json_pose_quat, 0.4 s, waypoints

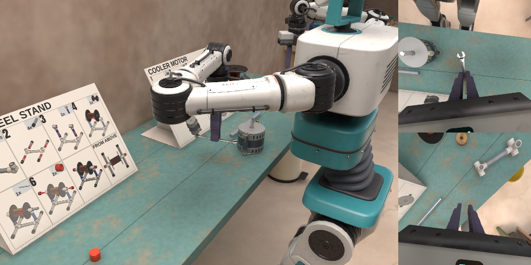R 331 -380 178, 0 0 -100, -80 -60 0, 20. L 350 159 106, 0 1 -100, -29 96 1, 10. Base. Camera -172 991 618, 51 -73 -45, -82 -58 0
{"right": {"position": [0.331, -0.380, 0.178], "rotation": [0.002, 0.894, -0.447, 0.002], "gripper": 0.020}, "left": {"position": [0.350, 0.159, 0.106], "rotation": [0.000, -0.148, 0.989, 0.003], "gripper": 0.010}, "base": [0.000, 0.000, 0.000]}

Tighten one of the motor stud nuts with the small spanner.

{"right": {"position": [0.330, -0.380, 0.177], "rotation": [-0.001, 0.895, -0.446, 0.000]}, "left": {"position": [0.340, 0.122, 0.122], "rotation": [0.000, -0.447, 0.895, -0.001], "gripper": 0.000}}
